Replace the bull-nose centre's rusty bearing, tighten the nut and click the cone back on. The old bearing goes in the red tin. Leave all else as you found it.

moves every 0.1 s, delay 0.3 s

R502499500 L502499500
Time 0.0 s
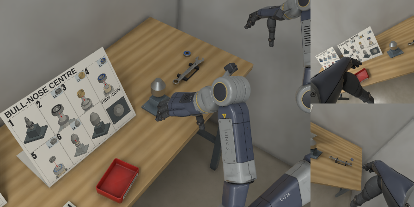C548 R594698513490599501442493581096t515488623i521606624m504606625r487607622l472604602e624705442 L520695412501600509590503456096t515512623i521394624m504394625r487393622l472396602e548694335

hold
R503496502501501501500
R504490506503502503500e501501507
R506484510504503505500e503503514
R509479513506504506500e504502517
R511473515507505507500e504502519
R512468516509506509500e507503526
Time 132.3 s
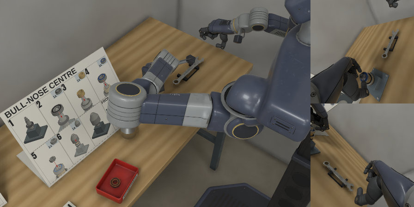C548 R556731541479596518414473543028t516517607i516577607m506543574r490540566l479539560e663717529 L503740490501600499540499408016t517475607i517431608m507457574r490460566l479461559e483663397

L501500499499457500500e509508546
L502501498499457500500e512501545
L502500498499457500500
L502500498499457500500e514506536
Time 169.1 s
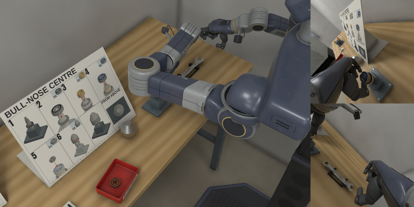C548 R557731541479596518414473544028t516517607i516577607m506543574r490540566l479539560e663717529 L504741490500600500577500563015t517475607i517431608m506457574r490460566l478461559e494677439

hold
hold
L501499499t500497500i500504500
Lt500495500i500505500
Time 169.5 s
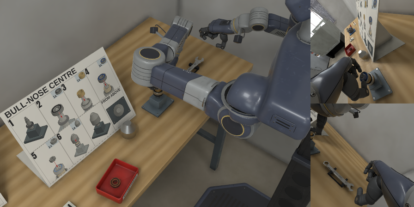C548 R556731541479596518414473544028t516517607i516577607m506543574r490540566l479539560e663717528 L504741490500600500558500581015t517475607i517431608m506457574r490460566l478461559e496673442

Li500505500
Li501505500
Li501505500
Lt500499500i501505500
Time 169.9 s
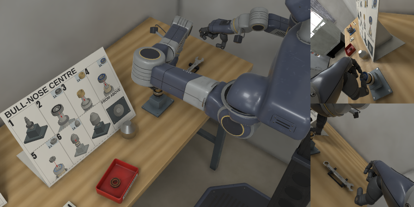C548 R557731541479596518414473543028t516517607i516577607m506543574r490540566l479539560e663717528 L504741490500600500559500581010t517471607i517435608m506457574r490460566l478461559e496673442

Lt500498500i500501500
Lt500496499
Lt501497498i501505497
Lt502489494i503514492m500500498r500500498l501500498
Lt502481489i504521486m500500497r500500497
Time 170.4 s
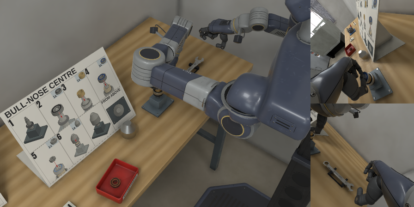C548 R556731541479596518414473543028t516517607i516577607m506543574r490540566l479539560e663717528 L504741490500600500559500581005t517468607i518439609m506457574r490460566l478461559e496673442

Lt503478487i504523484m500500497l501500497
L499500500500501500500t502477486m500500497r500500497e501496501
L500500499500508500500i504524483m500500497r500500497l500500498e501486500
L501500498501517500500m500500497l500500498e501475498
L500500498501527500500m500500497r500500497l500500498e500473495
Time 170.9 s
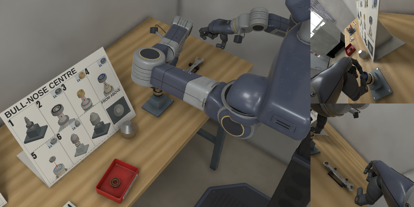C548 R556731541479596518414473543028t516517607i516577607m506543574r490540566l479539560e663717528 L504741490500600500559500581004t517467606i519440608m506457571r490460563l479461557e496673442

L499500498500534500500
L499500499500537500500m500500497r500499497l500499498e495484487
L499500499500538500500
L499500499500538500500
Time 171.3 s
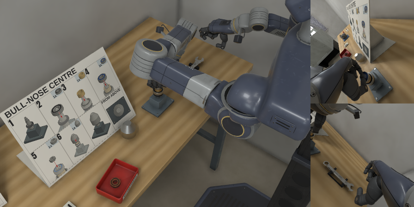C548 R557731541479596518414473543028t516517607i516577607m506543574r490540566l479539560e663717529 L504740490500600500581499559004t518467607i518440609m507457567r490460560l479461554e495663439

L500500499500538500500m500499498r500499498l500499498
L500500500500538500500
L500500500500538500500
L500500500500538500500m500499499r499498499e491491467
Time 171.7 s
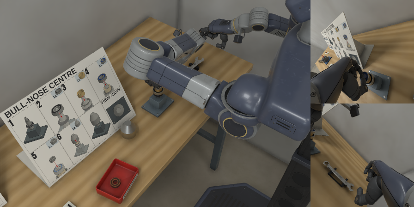C548 R557731541479596518414473543028t516517607i516577607m506543574r490540566l479539560e663717529 L503740490501600500599499512004t518467607i518440609m507457565r490459558l479460553e492658433

L501500500500538500500
L501500500501538500500e495492465
L501500500501538500500
L502501500500538500500
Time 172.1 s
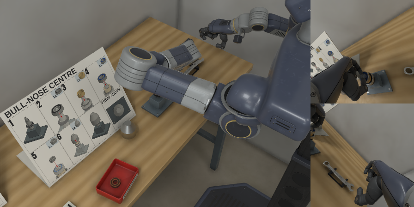C548 R556731541479596518414473543028t516517607i516577607m506543574r490540566l479539560e663717528 L503740490500600499586499449004t518467607i518440609m507455563r490458556l478459551e487654415

L502501500500538500500e497501472
L502501500500533499500e497505478
L503501499500528499500e497509485
L503501499500526500500e496514488
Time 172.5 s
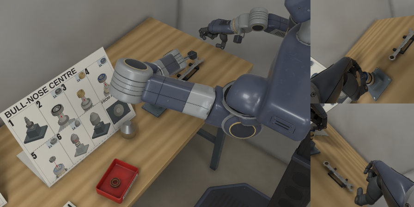C548 R556731541479596518414473543028t516517607i516577607m506543574r490540566l479539560e663718529 L502741490500600499551500414004t518467607i518440609m507455563r490457556l478459551e486651404

L503501499500525500500e494524487
L503500500500525499500e492543485
L503500499500526499500e493556487
L503501499500531500500
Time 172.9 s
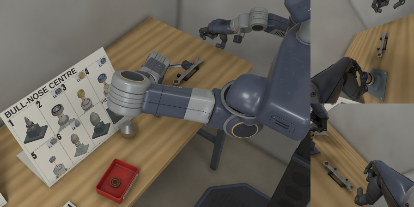C548 R556731541479596518414473543028t516517607i516577607m506543574r490540566l479539560e663717528 L502741490499600499507499400004t518467607i518440609m507455563r490457556l478459551e485654396

L503501499500536500500
L503501499499538499500
L503501499499539499500e501522526
L503501498500539500500
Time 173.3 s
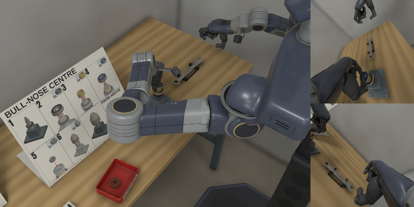C548 R556731541479596518414473543028t516517607i516577607m506543574r490540566l479539560e663717528 L502740491499600500467500406004t518467607i518440609m507455563r490457556l478459551e483674392

L503501498500539500500e502506535
L503501498499539500500
L503501497499538500500
L503501497499532500500e507499532
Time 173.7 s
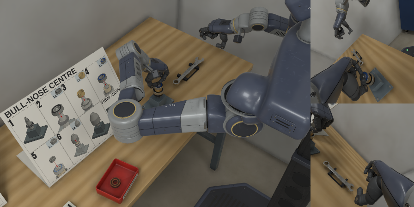C548 R556731541479596518414473544028t516517607i516577607m506543574r490540566l479539560e663717528 L503740491499600500421500439004t518467607i518440609m507455563r490457556l478459551e483684401

L502501497499524500500
L502501497500514500500
hold
hold
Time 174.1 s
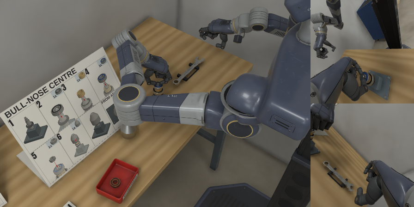C548 R556731541479596518414473543028t516517607i516577607m506543574r490540566l479539560e663718529 L503741491500600500401500489005t518468607i518440609m507455563r490457556l478459551e485684416

L500499498500500500500
hold
hold
hold
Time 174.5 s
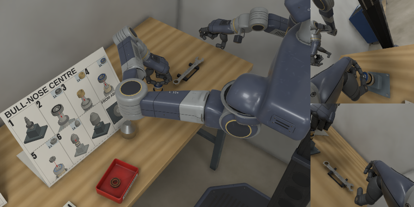C548 R556731541479596518414473543028t516517607i516577607m506543574r490540566l479539560e663718529 L503740491500600501400500501005t518467607i518440609m507455563r490457556l478459551e486684420

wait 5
R497492498500501499500 Lt500487493i503514492
R492488498498502498500 Lt500501500i500501500
R482506497495504496500 Lt500502500i499499500
R474528496493507494500 L500500498t500503501i497497500
R470539496492508492500 Lt500504501i499496499
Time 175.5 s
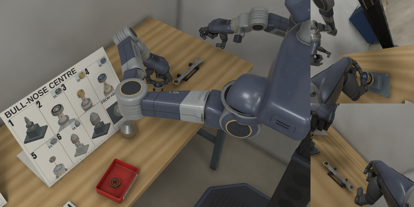C548 R556730541480596518414474544028t516517607i516577607m506543574r490540566l479539560e661717530 L503740492500600501400500501004t518467607i519441609m507455563r490457556l478459551e486684420

R470540496492507492500e458510510 L500498498t500507500i499491499m500501503r500501502l500501501
R475536496493507493500e465507507 L500489497t499506500i499492499m500501507r501503503l501503503
R481530497495506495500 L500480494502499501500t499503499m500502507r500501505l501502505
R488525498497503498500 L499482488509493505500i500499499m500501507r500501503
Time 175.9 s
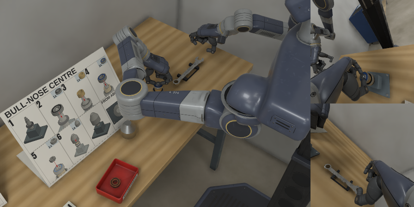C548 R544741540492599508417489555028t516517607i516577607m506543574r490540566l479539560e641721539 L503740491500600501400500501011t518472608i518437609m507455563r490457556l478459551e486684420

R495520498 L496489482516487509500m500500505r500499505
R499511498 L491492474518482509500t500500499r500501505l500499503e495501432
L489491470515478506500e502503430
L488492471510474501500r500500502l500500502e508505438
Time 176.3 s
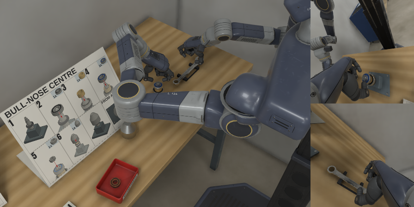C548 R537755539499600501421498561028t516517607i516577607m506543574r490540566l479539560e634725538 L502734488494599510400494493017t517476607i517430608m507457572r490459561l479461556e483682406

L488493475506472496500r500500501l500500501e511504449
L487492475504471495500e514501453
L486491473504470495500l501500501e518500454
L487491472504470495500e521498455
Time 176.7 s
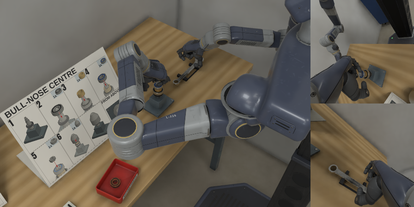C548 R537757538498600501421498561028t516517607i516577607m506543574r490540566l479539560e634725537 L496731477481595524410493457017t517476606i517430608m507456574r490459565l478460558e486683378

L488492473504471495500m500500501e522497460
L487492472503473495500e523495464
L486491471503475496500e525495467
L488492475503478497500e523494473
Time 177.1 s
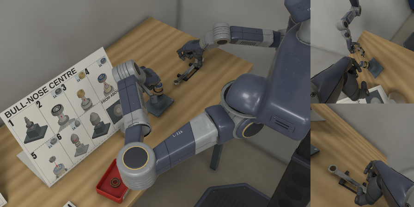C548 R537757538498600501421498561028t516517607i516577607m506543574r490540566l479539560e634725537 L490727465478595520438502421017t517476606i517430608m507456574r490460566l479461559e495682358

L491494481503483498500e519494479
L495497489501490499500e510498490
Le502500498
L501500500500500500500
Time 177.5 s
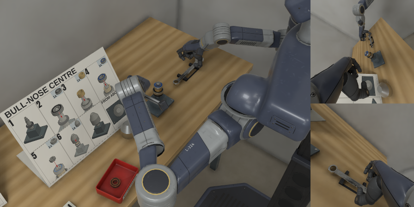C548 R537757538498600501421498561028t516517607i516577607m506543574r490540566l479539560e634725537 L485724454477596517468509406017t517476606i517430608m507456575r490460566l479461559e503680347

hold
hold
R501499499t501498504i500503506m500500504
Rt503491512i501512514m499505522
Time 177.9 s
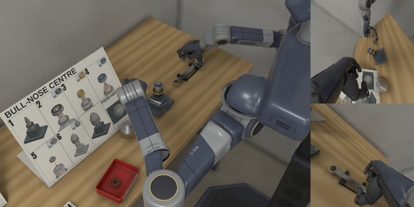C548 R537757539498600501421498561028t516517607i516577607m506543574r490540566l479539560e634725537 L483723452477596516476511403017t517476606i517430608m506456575r490460566l479461559e506680344

Rt501481516i503522516m499528544
Rt498475512i506522510m500552544
Rt500481505i506514503m501555527
Rt499491500i505506499m502534506
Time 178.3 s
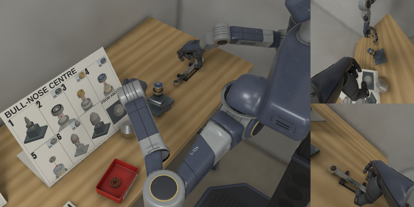C548 R537757538498600501421498561039t518511615i516586619m506545589r490540566l479539560e634725537 L483723452477596516476511403017t517476606i517430608m506456575r490460566l479461559e506680344

Rt499496499m501516500
hold
Rt498501500i501500500m500499500e497504503
R501503499t499511501i500493500m500489500
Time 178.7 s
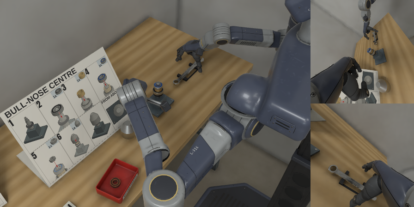C548 R537757538498600501421498561096t517489623i523603625m506603625r490540566l479539560e634725537 L483723452477596516476511403017t517476606i517430608m506456575r490460566l479461559e506680344

R501507498t499513501i500490500m500489500
R501509498t500514501m500488500
R501509499500500499500t500512500i500491499m500488500
R501507499t500513500i500489500m500488500
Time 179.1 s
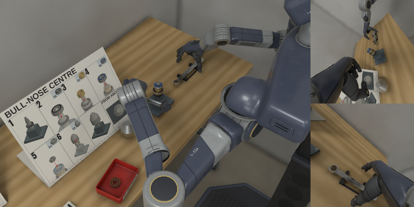C548 R537758538498600501421498561083t515497624i523595626m506596626r490540566l479539560e634727537 L483723452477596516476511403017t517476606i517430608m506456575r490460566l479461559e506681344

R501507499t500512500i500489500m500488500
R501507500t500511500i500488500m500488500
R501507500t500510500i500488500m500488500
R501505500t500509500i500489500m500494500
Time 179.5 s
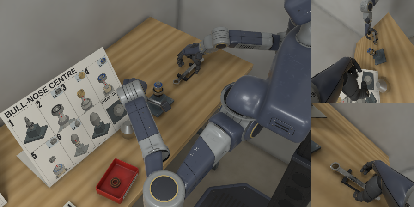C548 R537762538499600501421499561055t515512624i523582626m506581626r490540566l479539560e634728536 L483723452477596516476511403017t517476606i517430608m506456575r490460566l479461559e506681344

Rt500502500i500495500m500494500
Rt500503500i500496500
Rt500503499i500497499m500497499
Rt500501500i500499500m500498500
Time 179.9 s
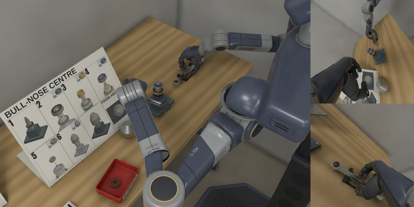C548 R537764538499600501421499561032t515523625i523569626m506571626r490540566l479539560e635729535 L483723452477596516476511403017t517476606i517430608m506456575r490460566l479461559e506681344

Rt500504500i500495500m500495500
Rt500504500
Rt500505500i500495500m500495500
Rt500505500i500495500m500495500
